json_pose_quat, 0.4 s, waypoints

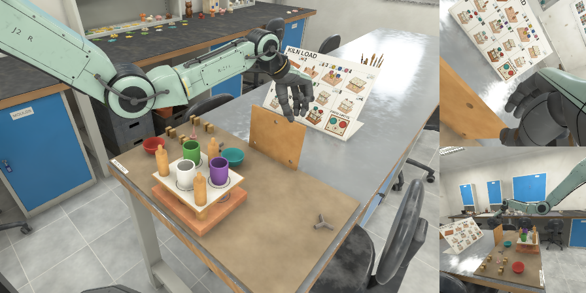R 811 -189 220, 4 -34 -94, 100 10 0, 28, tips 19 33 148, 31 79 150, 8 80 150, -13 49 80. Base. Camera 155 -606 645, 51 61 -60, 77 -64 0
{"arm": {"position": [0.811, -0.189, 0.220], "rotation": [0.131, 0.662, 0.729, -0.116], "gripper": 0.028, "thumb": [0.019, 0.033, 0.148], "index": [0.031, 0.079, 0.150], "middle": [0.008, 0.080, 0.150], "ring": [-0.013, 0.049, 0.080]}, "base": [0.000, 0.000, 0.000]}

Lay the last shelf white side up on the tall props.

{"arm": {"position": [0.812, -0.200, 0.188], "rotation": [0.126, 0.659, 0.733, -0.115], "gripper": 0.027, "thumb": [0.019, 0.034, 0.148], "index": [0.031, 0.078, 0.150], "middle": [0.008, 0.079, 0.150]}}
